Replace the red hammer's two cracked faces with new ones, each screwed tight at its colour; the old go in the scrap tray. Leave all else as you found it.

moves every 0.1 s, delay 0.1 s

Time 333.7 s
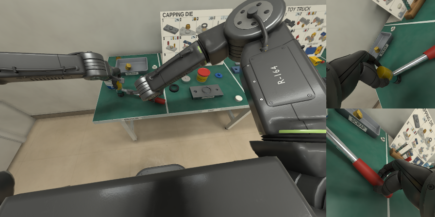C557 R485610339500600500522500597021t512521604i519555605m505555605r491536547l482535542e544525316 L441593349483598507491505401020t513483604i512439605m506463562r492466556l482467550e389526279

Lt500496499i501506499
Lt501482496i503518495m500500498r500500498l500500498
Lt503470489i505529488m500500497
L501500499t503466487i505532485r500500497l501500498
Lt502473491i504527490m500500497l501499498
Lt501482495i503519494r500500498
Lt501484496i502516495m500500497r500500498l500500498
L500500499500501500500r500500498l500500498
L500500499499509501500m500500498r500500498
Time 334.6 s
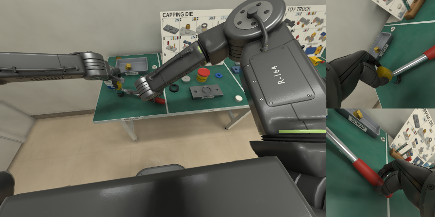C557 R485610339500600501522500597021t512521604i519555605m505555605r491536547l482535542e544525316 L441593349484598507491505401016t513481604i513442605m506463557r492466552l483466547e389526279

L500500499497517501500m500500498r500500498l500500498
R501503499 L501500500496524502500
L501500500495527502500i502516496m500500498r500499498l500499498
R501502499 L501499500495529502500t501480494i503520494m500499498e495497494
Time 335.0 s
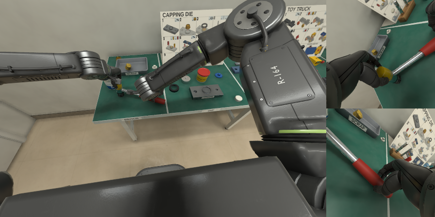C557 R485610339500600501522500597021t512521604i519555605m505555605r491536547l482535542e544525316 L441593349483598507477503403017t513481604i513441605m506463554r492466549l482467544e387527277

L500499500495529501500t501477493i503523492
L500499500496529501500t502474491i505526490r500499499
R501503499 L500500500496529501500t501477493i504523492l500499500
L500500499496529502500t501474491i505526490
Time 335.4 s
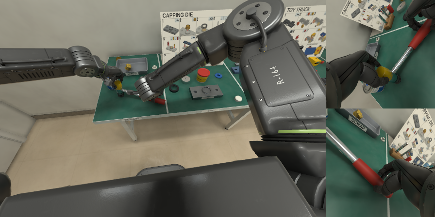C557 R485610339500600501522500597021t512521604i519555605m505555605r491536547l482535542e544526317 L441594349483598506448497415016t514481604i512442605m506462553r492465548l482466543e386527276

L501500500495529502500t501471489i505529488r499499499
L501500500495529502500t501468487i506532485
L501499500495529502500t501467486i506534484
L501500499495529502500t502467486
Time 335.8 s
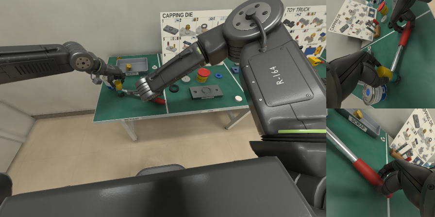C557 R485610339500600501522499597021t512521604i519555605m505555605r491536547l482535542e544526317 L441594349483598507424491435016t514480604i514442605m506462553r491464547l482465543e385529276

R501502499 L501500499495529502500
L501500499495529501500e508511512
L501499500495529501500t502470489i504531487
L501500499495530502500t503469487i505532485
